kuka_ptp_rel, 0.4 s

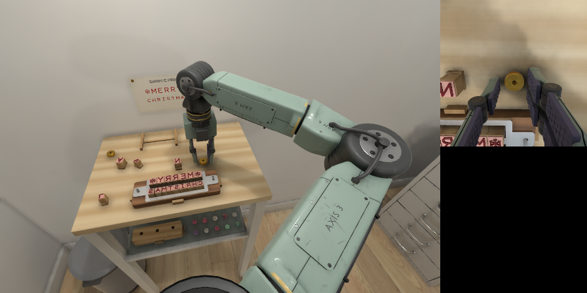R joints 63 100 -79 111 -76 97 50, 671 -44 34, 0 0 -100, 1 -100 0, 34. Torso joints 581. Base. Camera 237 -16 476, 72 -14 -68, -19 -98 0

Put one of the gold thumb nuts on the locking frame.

PTP_REL {A1 0.23, A2 -0.58, A3 -0.82, A4 0.69, A5 -0.79, A6 -0.67, A7 0.20}
